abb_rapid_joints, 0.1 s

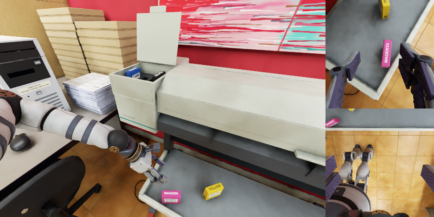R joints 170 38 66 85 -45 -111 45, 345 -220 653, 0 0 -100, 0 -100 0, 120. L joints 111 66 54 123 66 27 7, 375 171 224, 30 -49 -82, -85 -53 0, 61. Torso joints 402. Camera 127 40 710, 74 37 -56, 45 -89 0
T_ROB_R: MoveAbsJ [169.7,38.1,65.8,85.3,-44.7,-110.9,45.3], vmax, fine, tool0;
T_ROB_R: g_MoveTo 119.9;
T_ROB_L: MoveAbsJ [110.9,65.9,53.6,123.4,66.3,26.6,7.3], vmax, fine, tool0;
T_ROB_L: g_MoveTo 61.1;
Set_torso [401.7];

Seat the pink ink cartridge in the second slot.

T_ROB_R: MoveAbsJ [169.7,38.1,65.8,85.3,-44.6,-110.9,45.3], vmax, fine, tool0;
T_ROB_R: g_MoveTo 120.0;
T_ROB_L: MoveAbsJ [105.1,61.8,52.6,118.7,61.5,21.5,7.8], vmax, fine, tool0;
